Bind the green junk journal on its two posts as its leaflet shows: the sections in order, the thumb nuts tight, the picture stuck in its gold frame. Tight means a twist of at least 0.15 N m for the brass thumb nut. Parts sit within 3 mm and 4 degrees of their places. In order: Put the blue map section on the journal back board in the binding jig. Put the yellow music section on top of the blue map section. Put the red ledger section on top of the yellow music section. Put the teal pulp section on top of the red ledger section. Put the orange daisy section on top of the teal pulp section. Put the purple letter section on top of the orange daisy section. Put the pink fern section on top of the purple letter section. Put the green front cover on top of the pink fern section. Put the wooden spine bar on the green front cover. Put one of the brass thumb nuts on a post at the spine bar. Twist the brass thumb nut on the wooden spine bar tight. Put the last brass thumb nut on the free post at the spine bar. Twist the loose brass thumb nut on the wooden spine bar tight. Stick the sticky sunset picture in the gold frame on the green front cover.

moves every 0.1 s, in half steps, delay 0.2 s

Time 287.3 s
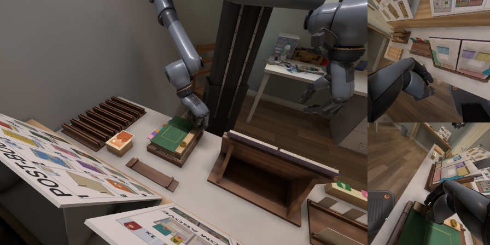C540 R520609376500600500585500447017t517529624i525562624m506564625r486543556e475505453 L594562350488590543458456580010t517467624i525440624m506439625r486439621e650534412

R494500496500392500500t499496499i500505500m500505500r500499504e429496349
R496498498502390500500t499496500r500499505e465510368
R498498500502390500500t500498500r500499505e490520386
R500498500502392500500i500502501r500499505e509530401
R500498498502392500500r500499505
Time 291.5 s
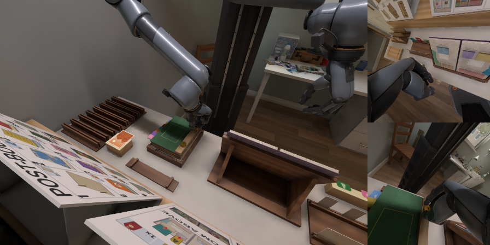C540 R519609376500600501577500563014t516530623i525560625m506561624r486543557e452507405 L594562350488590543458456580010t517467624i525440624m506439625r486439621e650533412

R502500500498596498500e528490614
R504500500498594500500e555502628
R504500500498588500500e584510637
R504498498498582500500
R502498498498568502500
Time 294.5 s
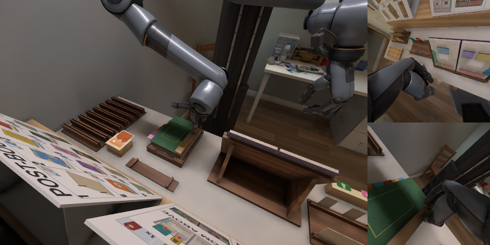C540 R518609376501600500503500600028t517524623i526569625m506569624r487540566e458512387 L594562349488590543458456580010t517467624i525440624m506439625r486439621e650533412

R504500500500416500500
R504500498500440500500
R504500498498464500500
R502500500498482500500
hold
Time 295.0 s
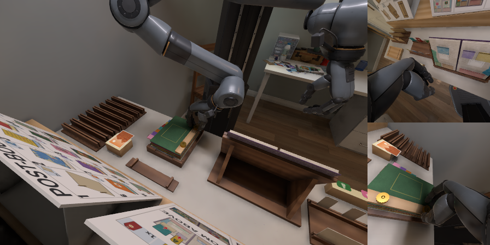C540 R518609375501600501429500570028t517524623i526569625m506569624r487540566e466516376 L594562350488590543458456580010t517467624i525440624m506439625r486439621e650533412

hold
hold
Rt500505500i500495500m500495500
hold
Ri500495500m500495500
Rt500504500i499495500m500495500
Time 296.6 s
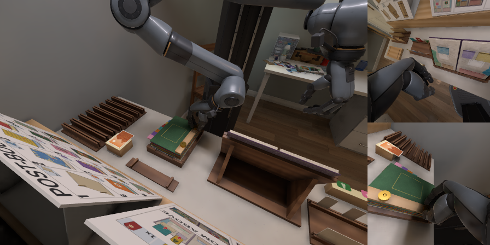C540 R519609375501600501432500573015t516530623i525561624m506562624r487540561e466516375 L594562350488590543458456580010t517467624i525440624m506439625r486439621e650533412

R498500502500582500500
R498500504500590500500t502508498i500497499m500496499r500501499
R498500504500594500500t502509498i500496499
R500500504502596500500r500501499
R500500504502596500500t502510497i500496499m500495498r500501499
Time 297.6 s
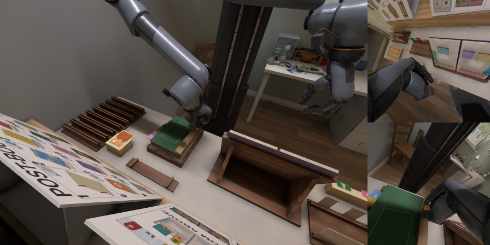C540 R519609376500600500577500563014t516531623i525561624m506561624r487542557e452507402 L594562349488589543458456579010t517467624i525440624m506439625r486439621e650533412

R502502502498596500500e513484603
R504502502498596500500e539498624
R504500502498592500500e568508640
R504500500498586500500e600516643
R502500500498576500500e617518628
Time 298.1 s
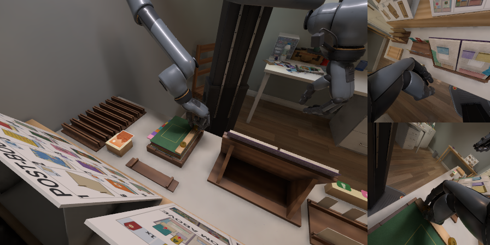C540 R519609376500600501598500478013t517531623i525561624m506561624r487542557e454502427 L594562349488590543458456580010t517467624i525440624m506439625r486439621e650533412

R502500500498562502500e617514598
R502500500500544502500e597508567
R502500500500528502500
R500502500498514502500
R500502500498506500500
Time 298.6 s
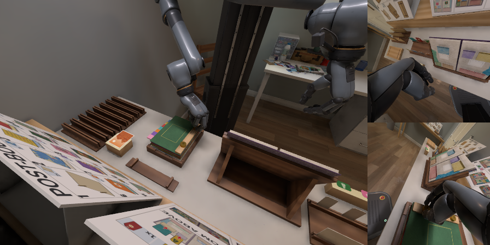C540 R519609376501600500570500429013t516532623i525561624m506561624r487542557e480505456 L595562350488590543458456580010t517467624i525440624m506439625r486439621e650533412

Rt502507499m500497500r500501499
Rt502508498i500495499m500496499
Rt502507499i500496499m500497499
R500502500500492500500t501504499i500498499m500498499
R500502500500482500500t499500500i500500499m500501500r500499501
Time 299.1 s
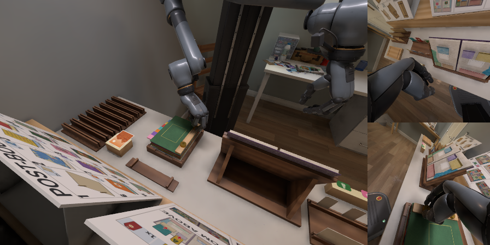C540 R519609376500600500567499425013t517531623i525561624m506561625r486543556e485505459 L594562350488590543458456580010t517467624i525440624m506439625r486439621e650533412

R502502500500462500500t500499500i500501500
R502502500500438500500t500498500i500502500m500502500e381490408
R502502500500418500500t500498500m500502500e364482363
R498500498502402500500t500498499i500503500m500503499e374478330
R494500498502394500500t500496499i500505500m500505500r500499503e410484328
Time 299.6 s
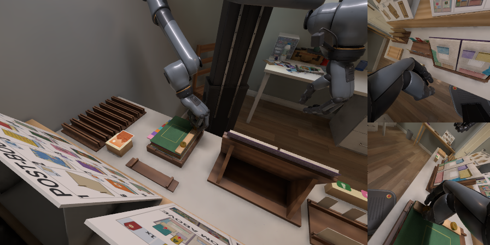C540 R520609376500600499585500447017t517529624i525562624m506563625r487542557e469504448 L594562350488590543458456580010t517467624i525440624m506439625r486439621e650533412

R494498496502392500500t499495500i500505501r500499505e454496353
R498496498502390498500t500497501m500503501r500499505e486512381
R502496500502390498500i500502500r500499506
R502498500502390500500t500501500m500501500r500499505
R500500498502390500500
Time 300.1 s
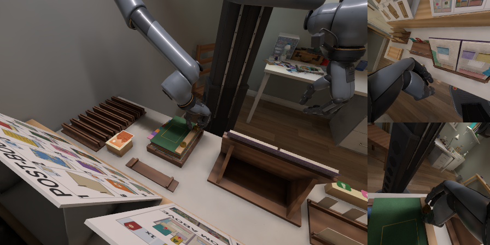C540 R518609376500600499587500549029t517523624i525568625m506568625r487541562e449502409 L594562349488590543458456580010t517467624i525440624m506439625r486439621e650533412

R500500496502390500500
R502500496500390500500
R504500498500390500500
R504500498500390502500
R504498498500396502500
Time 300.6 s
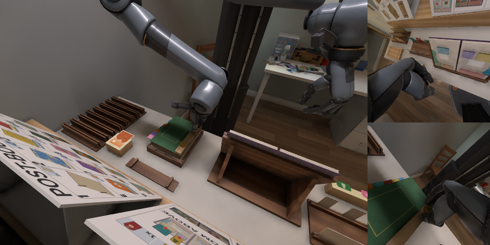C540 R518609375501600500503500600028t517524623i526569624m506569625r487540566e456511387 L594562349488590543458456580010t517467624i525440624m506439625r486439621e650533412

R504498498500408500500
R504500498500428500500
R504500500500452500500
R502500500500474500500
hold
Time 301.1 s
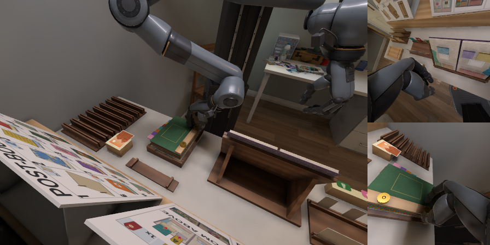C540 R518609375500600501429500570028t517524623i526569624m506569625r487540566e465515375 L594562350488590543458456580010t517467624i525440624m506439625r486439621e650533412

R502500500498498500500
hold
hold
Rt500505500i500496500m500495500
Ri499491500
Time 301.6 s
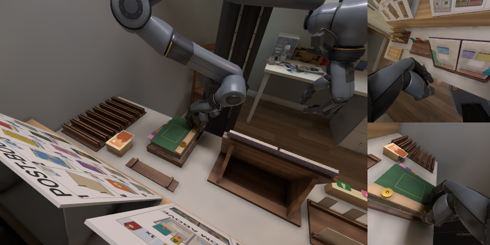C540 R518609375500600500424500564028t517524623i526569624m506569625r487540566e466516373 L594562350488590543458456580010t517467624i525440624m506439625r486439621e650533412

Ri500496500m500495500
Rt500503500i500495500m500495500
Rt500504500m500495500
Rt500501500i500501500m500499500
Rt500504499i500499500m500498499r500500499
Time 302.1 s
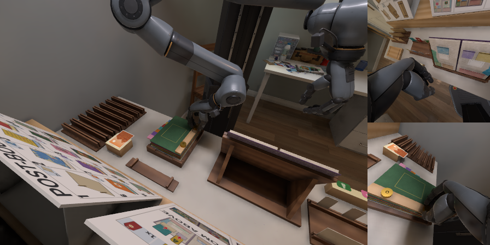C540 R518609375500600500424500565017t517529624i525562625m506563625r487540566e466516373 L594562350488590543458456580010t517467624i525440624m506439625r486439621e650533412

Rt501508498i500497499m500497498r500500497
R500500500500504500500m500496498
R500500500500510500500t501509498i500496499m500494498r500500497
R498500500500522500500t500507498m500495498r500500497
R498500500500536500500i500497499r500500497e489500521
R498500502502552500500t501507498r500500497
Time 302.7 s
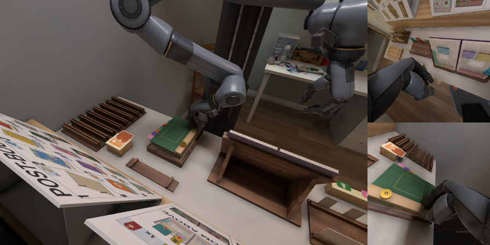C540 R519609375501600500426500567014t517531623i525561624m506562625r487540563e466516374 L594562350488590543458456580010t517467624i525440624m506439625r486439621e650533412

R498500502502568500500r500500497
R500500502500580500500
R500500504500590500500t502509498r500501498
R500500504500594500500t502510498i500497499m500495498
R500498504500596500500i500496499r500501499
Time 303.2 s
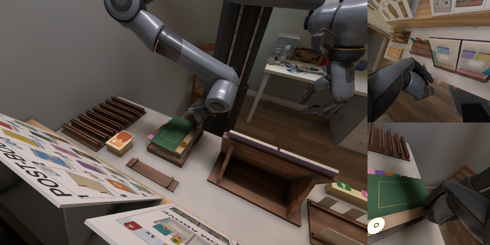C540 R518609375500600500480500598014t516531623i525560624m506562624r487540558e461514381 L594562349488590543458456580010t517467624i525440624m506439625r486439621e650533412

R500498504500596500500m500495498r500502499
R500500504500596498500
R500502504500596498500
R500502504500596500500e481472577
R502500504500594500500e488474583
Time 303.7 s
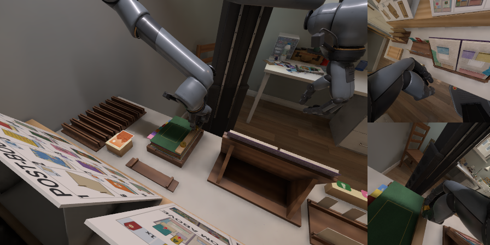C540 R518609376500600500558500582013t517531624i525560624m506561624r486542557e452507396 L594562349488590543458456580010t517467624i525440624m506439625r486439621e650533412

R502502502498594500500e496478588
R502502502498596500500e509484600
R504502502498596500500e533498622
R504502502498592498500e566512644
R504500500498586500500
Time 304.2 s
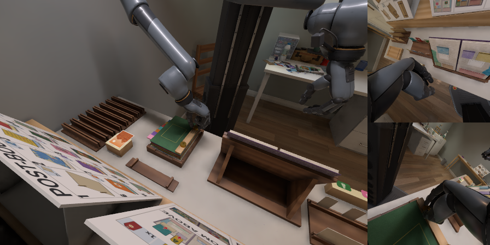C540 R519609376500600501600500496013t516532623i525560624m506561624r486543556e450501419 L594562350488590543458456580010t517467624i525440624m506439625r486439621e650533412

R504502500498574502500
R502502500498560502500t502506499i500499500m500497500r500500501
R502502500500544502500r500499502
R502502500500528502500
R500504500500516502500
